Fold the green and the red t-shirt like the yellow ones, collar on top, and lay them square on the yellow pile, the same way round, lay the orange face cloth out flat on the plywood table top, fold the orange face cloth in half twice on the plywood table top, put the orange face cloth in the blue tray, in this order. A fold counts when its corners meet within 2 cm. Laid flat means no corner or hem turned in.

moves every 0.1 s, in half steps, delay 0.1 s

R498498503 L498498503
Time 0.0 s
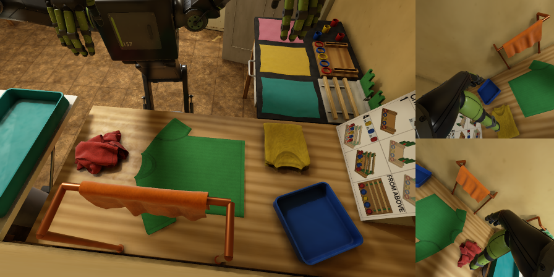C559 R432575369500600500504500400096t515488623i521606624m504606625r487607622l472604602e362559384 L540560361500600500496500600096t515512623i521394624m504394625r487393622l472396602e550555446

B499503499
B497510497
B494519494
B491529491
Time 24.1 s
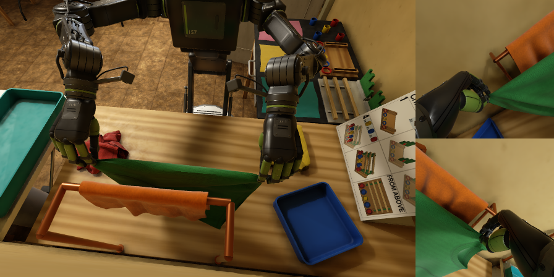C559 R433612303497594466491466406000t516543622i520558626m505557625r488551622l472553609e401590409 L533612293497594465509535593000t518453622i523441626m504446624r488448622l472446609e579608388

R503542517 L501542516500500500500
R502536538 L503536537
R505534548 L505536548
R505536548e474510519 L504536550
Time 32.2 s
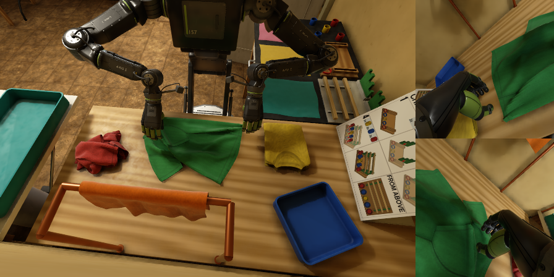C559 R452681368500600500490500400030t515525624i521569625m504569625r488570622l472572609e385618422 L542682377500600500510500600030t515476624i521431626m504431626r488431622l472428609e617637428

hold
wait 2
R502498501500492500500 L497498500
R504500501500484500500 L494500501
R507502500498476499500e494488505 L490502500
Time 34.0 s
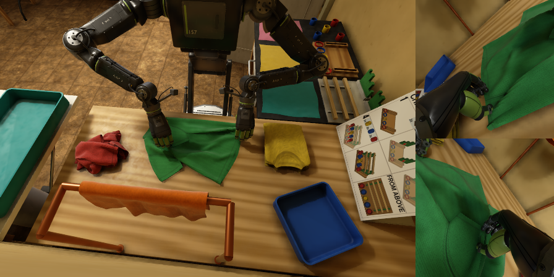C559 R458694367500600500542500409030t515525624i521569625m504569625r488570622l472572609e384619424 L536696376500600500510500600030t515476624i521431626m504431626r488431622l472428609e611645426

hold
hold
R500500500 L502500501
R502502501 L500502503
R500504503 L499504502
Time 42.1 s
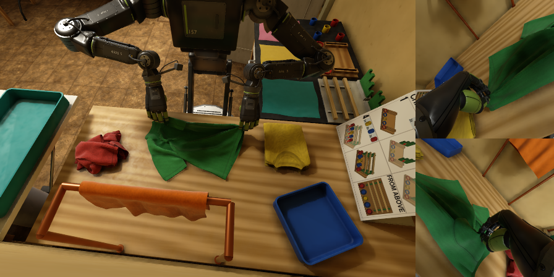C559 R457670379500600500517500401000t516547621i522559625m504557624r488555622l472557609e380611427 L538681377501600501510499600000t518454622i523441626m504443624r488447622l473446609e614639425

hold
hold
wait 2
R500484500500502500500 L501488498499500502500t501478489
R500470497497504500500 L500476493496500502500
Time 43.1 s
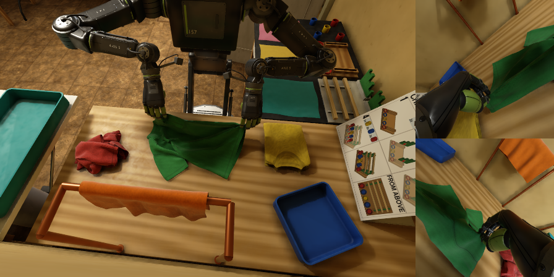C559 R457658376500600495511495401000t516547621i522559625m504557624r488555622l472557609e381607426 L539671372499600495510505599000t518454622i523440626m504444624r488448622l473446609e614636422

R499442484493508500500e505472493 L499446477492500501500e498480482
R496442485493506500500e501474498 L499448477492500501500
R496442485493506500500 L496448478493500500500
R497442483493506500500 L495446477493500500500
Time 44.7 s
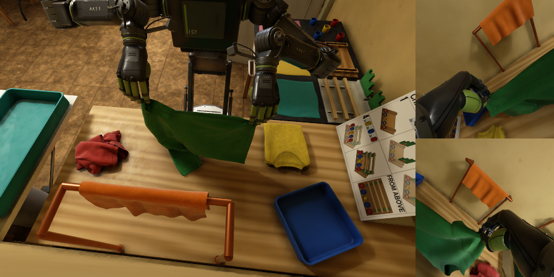C559 R455612354500597477499477403000t516547621i522559625m504557624r488555622l472557609e387587421 L537627345497597476509524597000t517454622i522440626m504444624r488448622l473447609e604622404

R499462474494500501500 L497460476496500499500
R498474482 L497472483
R499486492 L497486493
hold
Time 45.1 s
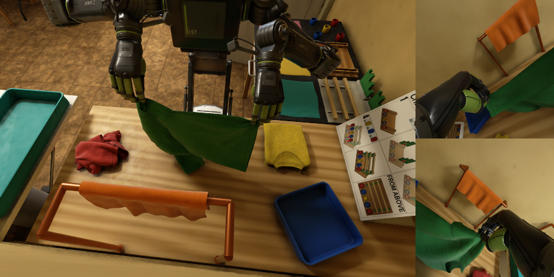C559 R455606349499597475499475403000t516547621i522559625m504557624r488555622l472557609e389586419 L536621341497597474509526596000t517454622i522440626m504444624r488448622l473447609e602619401

L500498503
L500498503
hold
hold
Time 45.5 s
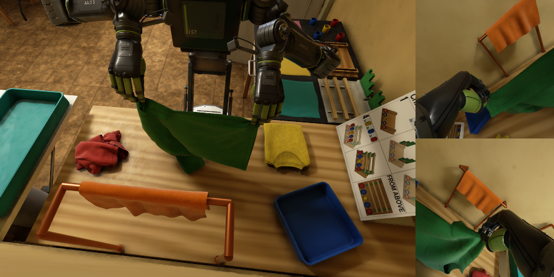C559 R455606349499597474499474403000t516547621i522559625m504557624r488555622l472557609e389586419 L536621341497597474509526596000t517454622i522440626m504444624r488448622l473447609e602619401

hold
hold
hold
hold
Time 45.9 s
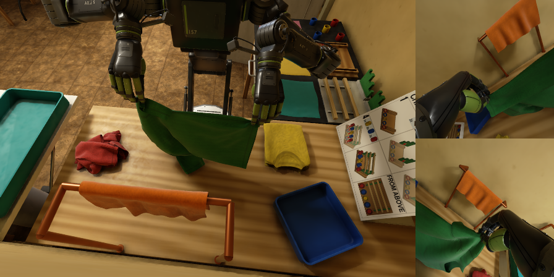C559 R455606349499597474499474403000t516547621i522559625m504557624r488555622l472557609e389586419 L536621341497597474509526596000t517454622i522440626m504444624r488448622l473447609e602620401

hold
R499486494e504488501 L499488494
R496474485498500499500 L499478487497500500500e491484491
R496462475496500499500 L499466477494500501500e493480490
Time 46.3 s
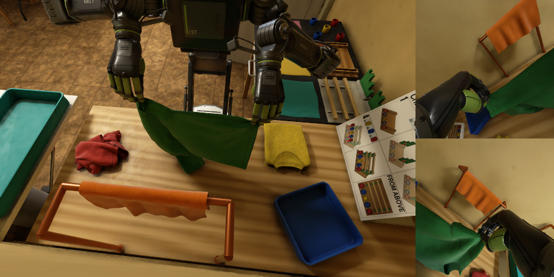C559 R455604347500597474499474403000t516547621i522559625m504557624r488555622l472557609e390584420 L536619339497596474509526596000t517454622i522440626m504444624r488448622l473447609e601618400

R497454466493500500500 L500460468494500501500
R498452462493500500500 L497458463494500501500
R496450460493500500500 L496458460493500500500
R496454460493500500500 L497460459490500500500
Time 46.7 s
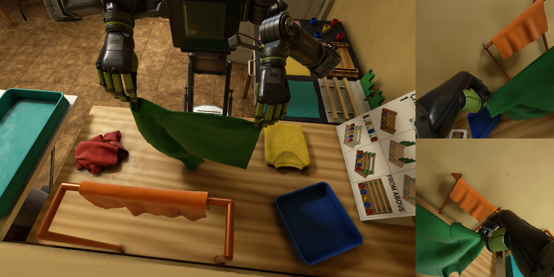C559 R454594338500595470499470405000t516547621i522559625m504557624r488555622l472557609e394581417 L536611331497595470509530595000t517454622i522440626m504444624r488448622l473447609e597614397

R496456458490500500500 L497462459490500500500
R495460455490500500500 L497466456492498501500
R495464452490500500500 L496470450492500501500
R494472447490500500500 L496476448490500500500
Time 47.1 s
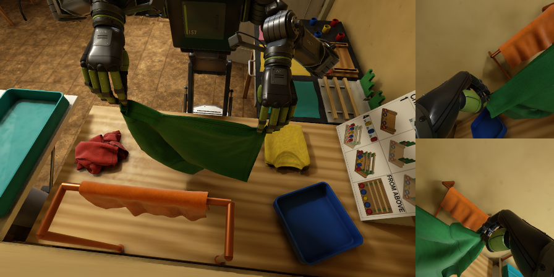C559 R453586328500593464499464407000t516547621i522559625m504557624r488555622l472557609e398579414 L535603320496593464509536593000t517454622i522440626m504444624r488448622l473447609e592611394

R495480442488500499500e526496481 L495480445487500501500
R493488441488500499500 L494488444487500501500
R492492443488500499500 L492494443490500500500
R494498444488500499500 L493498441489500502500
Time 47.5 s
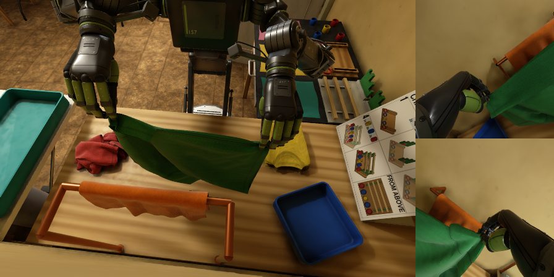C559 R452583314500590457499457410000t516547621i522559625m504557624r488555622l472557609e404579410 L533601307496590457509543590000t517454622i522440626m504444624r488448622l473447609e587610391

R492498443487502501500 L495500442487500501500
R494500444487500501500 L496502443487500501500
R494498447488500499500 L497500446489500502500
R494498457490500500500 L497498456492498501500
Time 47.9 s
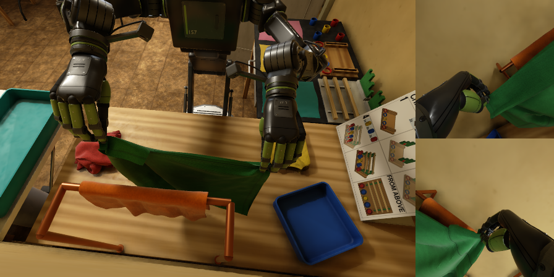C559 R450583300500587450499450413000t516548621i522560625m504557624r488555622l472557609e410582405 L532601293495587450508550586000t517454622i522440626m504444624r488448622l473447609e581610388

R498498469492500501500 L498494469493498500500
R498498486 L498494486494500501500
R498498499
hold
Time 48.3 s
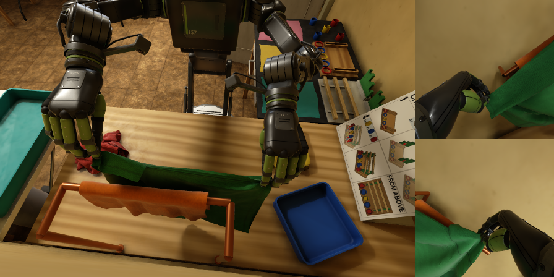C559 R449583296500585447500447415000t516548621i522560625m504557624r488555622l472557609e413583404 L532601288495585448508553585000t517454622i522440626m504444624r488448622l473447609e578610387

hold
hold
hold
hold
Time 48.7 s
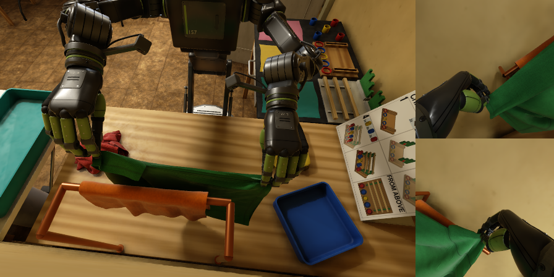C559 R449583296499585447500447415000t516548621i522560625m504557624r488555622l472557609e413583404 L532601288495585447508553585000t517454622i522440626m504444624r488448622l473447609e578610387

hold
hold
R500498507 L499500504
R500510510501500498500 L500510507501500498500
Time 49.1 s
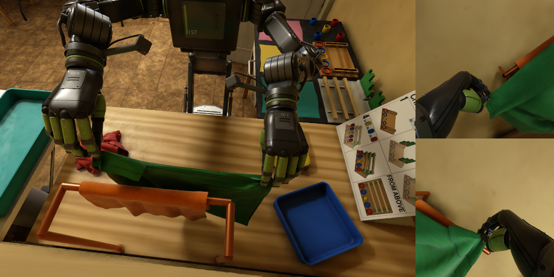C559 R450583296499585447500447415000t516548621i522560625m504557624r488555622l472557609e412583404 L532601288495585447508553585000t517454622i522440626m504444624r488448622l473447609e578610387

R502524514504500498500e493504503 L501524513504500498500e508506506
R504540522507500500500 L502540518506500499500
R503548530507500500500 L501550523508500499500
R504556532507500500500 L499554529510500500500
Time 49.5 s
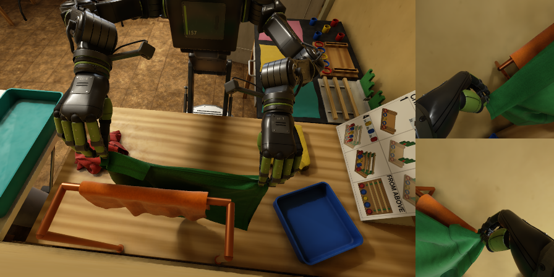C559 R450592300500587451499451413000t516548621i522560625m504557624r488555622l472557609e408585405 L532610292496587451508549587000t517454622i522440626m504444624r488448622l473447609e581614389

R506556533507500500500 L500554532508500499500
R503554537509500501500 L500552534507500500500
R504550540508500499500 L500550537507500500500
R503548544507500500500 L501548543506500499500
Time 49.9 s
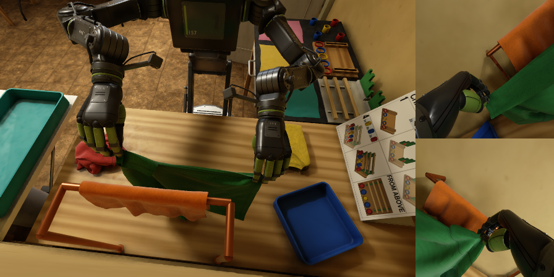C559 R451604307500590456499456410000t516548621i522560625m504557624r488555622l472557609e402590408 L532622299496590456508544589000t517454622i522440626m504444624r488448622l473447609e586621392

R502548548507498500500e472514515 L503548544506500499500
R502548548507498500500 L504544542507500500500
R504548550506498499500 L504542542507500500500
R504550550507498500500 L506542546507500497500
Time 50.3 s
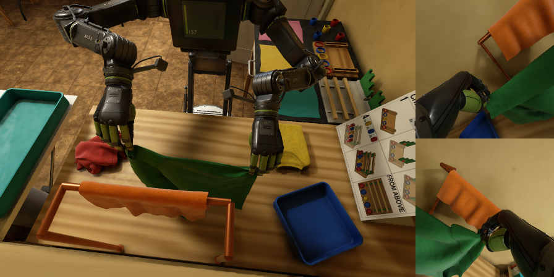C559 R452615318500592460500460408000t516548621i522560625m504557624r488555622l472557609e396594411 L533632308496592460508540591000t517454622i522440626m504444624r488448622l473447609e592626397

R502546548507498500500 L505542548506502499500
R504544550506498499500 L505542548507500500500e526514521
R504546552506498499500 L503542547506500499500
R504544552506496502500e481510516 L502540546506500499500
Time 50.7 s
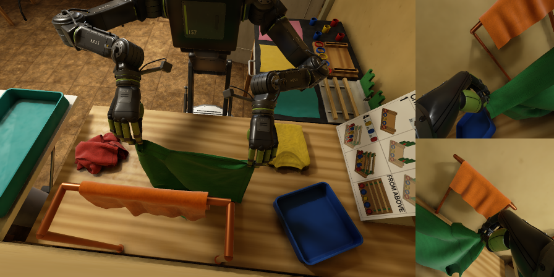C559 R453626328501593464501464407000t516547621i522560625m504557624r488555622l472557609e391599415 L534642318497593464509536593000t517454622i522440626m504444624r488448622l473447609e597630402

R504544550506496502500 L503542547506500499500
R504544550506498499500 L505542548506500499500
R504546550507498500500 L505542548507500500500
R504544550507498500500 L503538547507500500500
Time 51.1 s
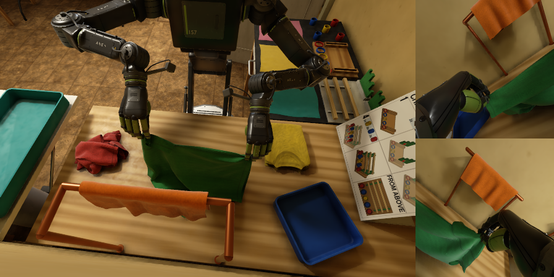C559 R454636339501595468504468405000t516547621i522560625m504557624r488555622l472557609e387602419 L535652328497595468509532594000t517454622i522440626m504444624r488448622l473447609e602634407

R504544550507498500500 L501538543506500499500
R504546550 L503538541506500499500
R502546546504498501500 L503538541507500500500
R502546546507498500500 L504538542507500500500
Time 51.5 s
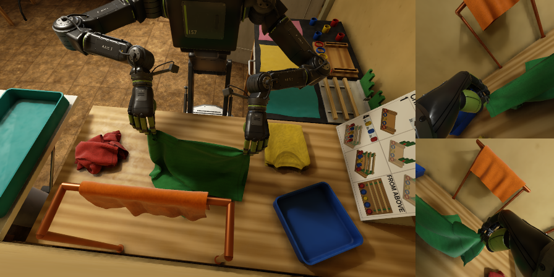C559 R455647350502596472505471404000t516547621i522560625m504557624r488555622l472557609e384607422 L536661338497596472509528596000t517454622i522440626m504444624r488448622l473447609e605638412

R502544546507498500500e493510510 L504538542507500497500
R505544548507498500500 L503536544507502497500
R504546550507496500500 L503536544506500499500
R504546550 L503536544507500500500
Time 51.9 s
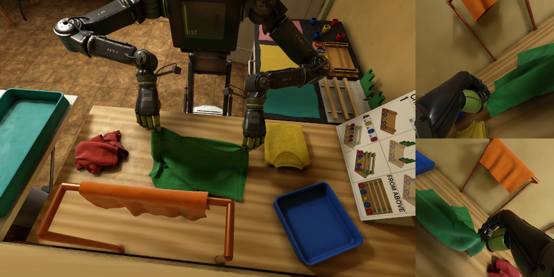C559 R456657360502597477507477403000t516547621i522559625m504557624r488555622l472557609e382610424 L537669347498597477509523597000t517454622i522440626m504444624r488448622l473447609e608640417

R504544550504498501500 L503536541507500500500e513504519
R504546550506498502500 L504536540506500499500e513502519
R504546550507498500500 L504534540506500499500
R504544552507496500500 L503532541506500499500
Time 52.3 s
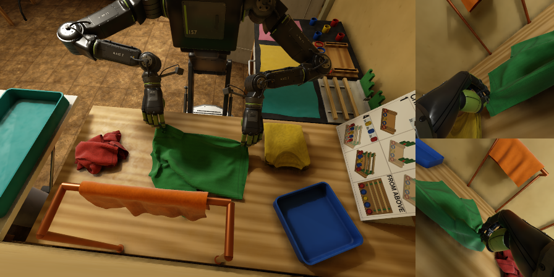C559 R457668370502598481508480402000t516547621i522559625m504557624r488555622l472557609e381616427 L538677356498598481509519598000t517454622i522440626m504444624r488448622l473447609e611641421

R504542552507496500500 L504528542506500499500
R504542552506498502500 L504526542507500500500
R503544551506498502500 L504528540507500500500
R504542550507496500500e499518509 L504526540506500499500
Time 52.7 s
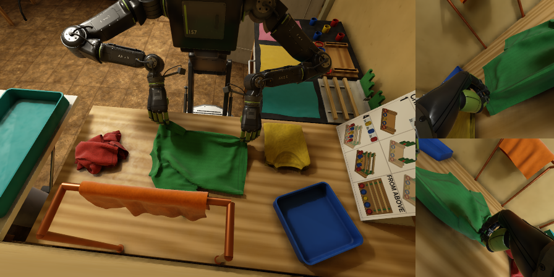C559 R458677382501599485511485402000t516548621i522559625m504557624r488555622l472557609e380621429 L539684365499599486509514599000t517454622i522440626m504444624r488448622l473447609e613643426

R504540550507496500500e503516507 L504522540506500499500
R506538551507496500500 L502522538506500499500
R506538553509496501500 L500524537506500499500
R505540555509496501500 L502522538506500499500
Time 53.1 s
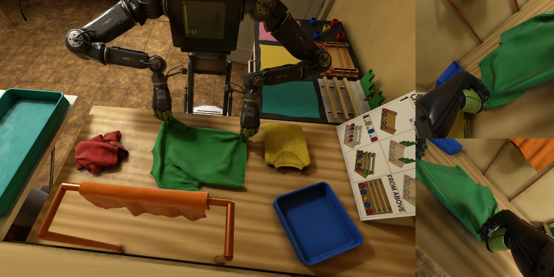C559 R459686393501600491514491401000t516548621i522559625m504557624r488555622l472557609e380626431 L539690373499599490510510599000t517454622i522440626m504444624r488448622l473447609e614644429

R503538554509496501500 L504518535506500499500
R503530547507496500500 L502516528
R503520534504498501500 L499512522503500500500
R500510517
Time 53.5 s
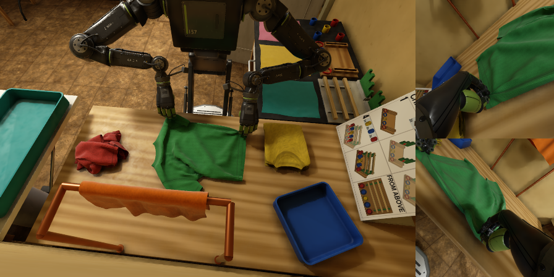C559 R460693403501600496516496401000t516548621i522559625m504557624r488555622l472557609e380631434 L540693379500600493509507599000t517454622i522440626m504444624r488448622l473447609e615644432

L501500506
hold
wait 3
Rt502515492i498486494m500496498r500501500l500501500 Lt501482491i498517494m500505498r500499500l499498500
Rt500500499i498496498m500503500r499508501l500508501 Lt500498498i499506497m500497500r499492500l499491501
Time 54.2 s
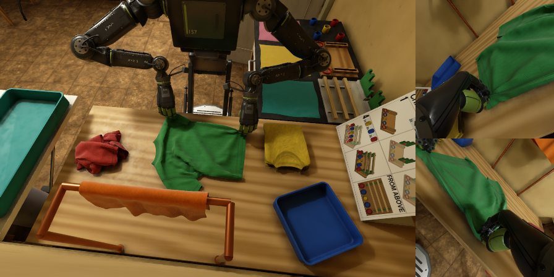C559 R460694403501600497516496401000t516547621i522559625m504557624r488555622l472557609e380631434 L540694380500600493509507599000t517454622i521440626m504444624r488448622l473446609e616644432

Rt499482503i499508500m500511501r500514500l500510501 Lt499517502i500493499m500488501r500484501l499487500
R500498503t499475504i500512501m500514502r500511500l500513500 Lt499524503i500488500m500488501r500482500l501487500
Rt500475504i500513501m500513502r500508499l501508500 Lt499525503i500486501m500487501l501491500
Rt500487501i500507500m500506500r500506500l500508499 Lt499513501i500493500m500494500l501491500
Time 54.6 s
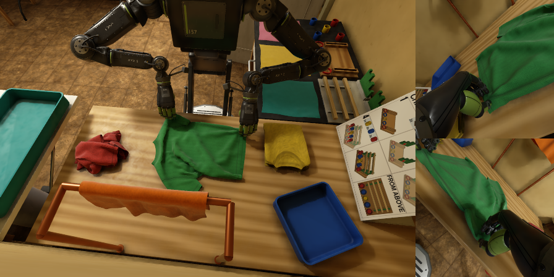C559 R460694403501600496516496401029t515526624i521570626m504570625r488568622l472570610e380631434 L540694380500600493509507599028t515474624i521430626m504432625r488430622l472432610e616644432

Rt500496500i500501500m500501500 Lt500504500
hold
Rl500501500 Lt500499500
hold
hold
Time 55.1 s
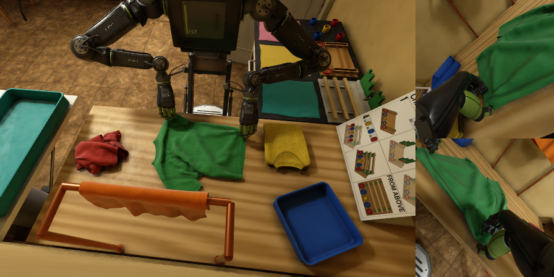C559 R460694403501600497516496401035t515522624i521571626m504572625r488572622l472574609e380631434 L540694380500600493509507599034t515478624i521429625m504429625r487428622l473426610e616644432

hold
R500478500502498501500e500482490 L498478499504500501500
R499456494506498502500 L496458499510502500500
R493442475506494502500 L488446499510508500500
R485440452504490501500 L477446501507514500500
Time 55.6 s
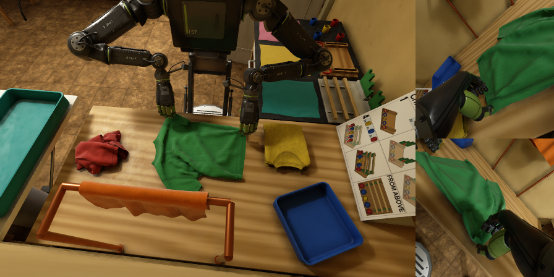C559 R459686401500600499518500402035t515522624i521571626m504571625r488572622l472574609e379625432 L539687379500600499512501599034t515478624i521429625m504429625r487428622l473426610e615642429

R480450429502486501500 L462458502503522500500e484492467
R480466414500484500500 L448474504500528500500e478500465
R481478410498482499500 L443486504500530500500
R481482410498482499500 L442490503500532500500
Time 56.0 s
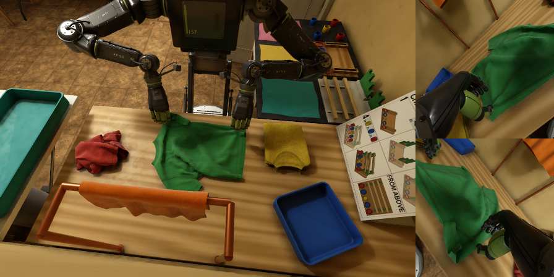C559 R455679383499600500530501405035t515522624i521571626m504571625r488572622l472574609e377615432 L529681380500600500531500595034t515478624i521429625m504429625r488428622l473426610e611642422

R483486414498482499500e506472485 L439492503500534500500
R487490419500480500500 L434494502500534500500
R491496423500478500500 L432496503499532502500
R495500425498478499500 L429498503499532502500
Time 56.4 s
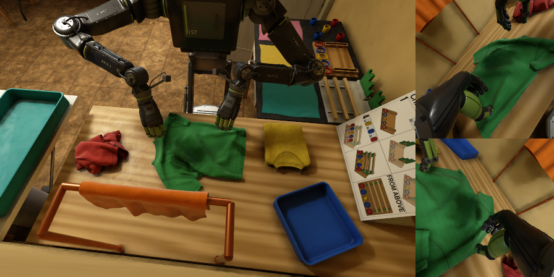C559 R452677364500600501544501410035t515522624i521571626m504571625r488572622l472574609e379610428 L514680380500600500554500584034t515478624i521429625m504429625r488428622l473426610e602645414

R500500428498478499500 L426500504500532500500
R503500431497476500500 L422500506500532500500
R504500432497476500500 L422498506499532502500
R507502436500476500500 L422498506499532502500
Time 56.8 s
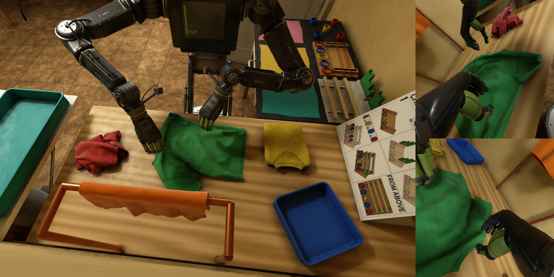C559 R452677348500600500559500419035t515522624i521571626m504571625r488572622l472574609e386610420 L497680381500600500573500569034t515478624i521429625m504429625r488428622l473426610e590648406

R506502443500476500500 L418500508500532500500e437498465
R504504449497476500500 L413502509500532500500e430496464
R505508455497476500500 L408502508499532502500e424498468
R508514461499476502500 L407508507500530503500
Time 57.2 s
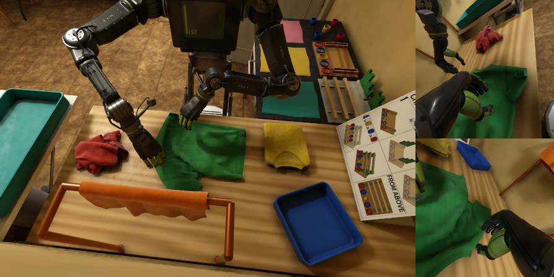C559 R453679336500600500573500431035t515522624i521571626m504571625r488572622l472574609e394613412 L478681382501600500587500549034t515478624i521429625m504429625r488428622l473426610e574647399

R508516469499478502500 L405510509500528503500
R507518473500480500500 L409512511499526502500
R507514480500484500500 L426512511499520502500
R507510487497488500500 L448508507499512502500
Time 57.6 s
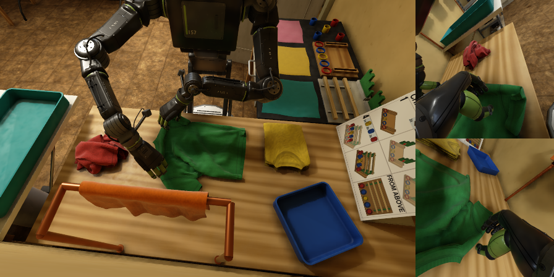C559 R454683329500600501582500443035t515522624i521571626m504571625r488572622l472574609e402619407 L459684384500600500595500531034t515478624i521429625m504429625r488428622l473426610e557648396

L475502504499506502500
hold
L503498502
hold
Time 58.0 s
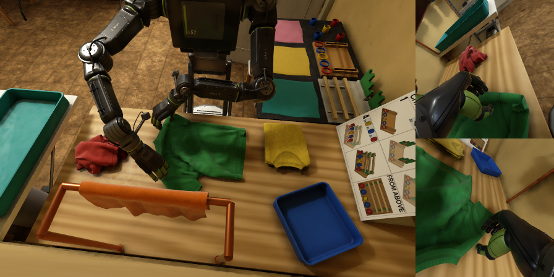C559 R455684329500600500584500445035t515522624i521571626m504571625r488572622l472574609e403620407 L455684384500600500596500528034t515478624i521429625m504429625r488428622l473426610e554648396

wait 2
L503498500
L504498501
L504498501
hold
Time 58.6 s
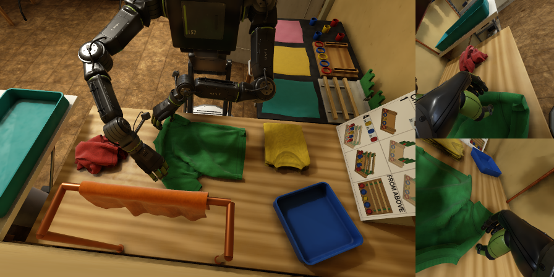C559 R454684329500600500584500445035t515522624i521571626m504571625r488572622l472574609e403620407 L455684384500600500596500528034t515478624i521429625m504429625r488428622l473426610e554648396

hold
R504504498500494500500t500501500i500499500r500499500l500499500 L495504504500502500500i500499500r500501500l500501500
R505512493502488501500r500497500l500497500 L485510507500506500500t500495499i500502500m500501500r500503500l500503500
R506522492502484501500t500505499i500496499m500498499 L479518509500510500500t500497500i500503500m500503500
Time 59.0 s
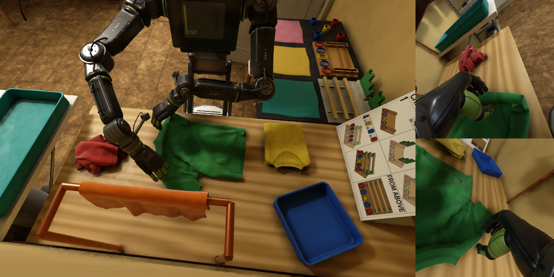C559 R455685328500600500586500449034t515522624i521570626m504571625r488571622l472573609e405621406 L454686385500600500596500527033t515477624i521428625m504429625r488429622l473427610e552648396

R507530490500482500500t500503500i500498500m500497500 L475526511500510500500t500493499m500502500
R507536493500488500500t500505499i500496499m500498499 L479534509t500500501m500502500
R508538499500494500500t501509498i500495499m500498500 L487536508500502500500t500495499i500502500m500502500
R504530501t500499500i500501500m500499500 L495530507t500503500i500500501m500501500
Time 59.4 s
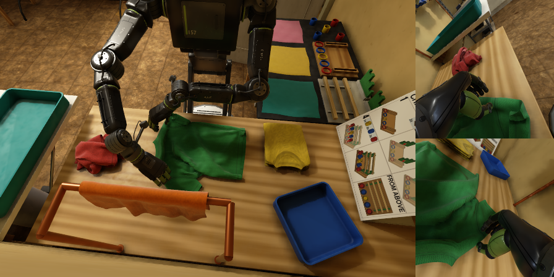C559 R456693326500600501590500457024t515528623i521566625m504569625r488569622l472571609e413627403 L449693386500600501598499522026t515473624i521432625m504432625r488431622l473429610e548650398

R503522502 L499520504t500502500
R503510502 L500510503i500499500m500499500
hold
hold
